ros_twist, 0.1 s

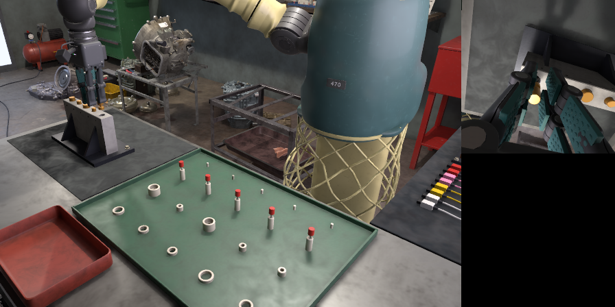R 727 -484 179, 0 0 -100, -16 -99 0, 14. Camera 1322 344 522, -74 -48 -48, -55 84 0

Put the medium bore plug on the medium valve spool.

twist: {linear: {x: -0.003, y: 0.005, z: 0.000}, angular: {x: 0.00, y: 0.00, z: 0.00}}
gripper: {position: 0.008}
